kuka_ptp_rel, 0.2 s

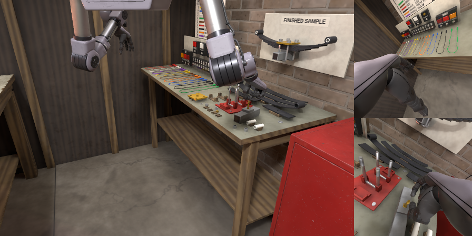R joints -24 21 108 -6 -54 61, 352 -409 961, 9 15 -98, 74 -67 -3, 4, tips 15 32 109, 22 61 111, 5 43 75, -11 40 66, -27 38 60. L joints 1 9 129 7 -93 6, 440 298 1143, 0 0 -100, -100 0 0, 96, tips 15 12 123, 26 -105 124, 5 -106 125, -16 -106 122, -40 -102 103. Torso joints 758. Base. Camera -770 -445 1353, 86 31 -41, 34 -94 -1

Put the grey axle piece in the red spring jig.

R: GRIP(45.1)
R: SET_thumb({thumb_x -0.1, thumb_y -24.0, thumb_z 12.1})
R: SET_index({index_x 2.1, index_y 29.4, index_z 10.0})
R: SET_middle({middle_x 0.0, middle_y 24.4, middle_z 34.9})
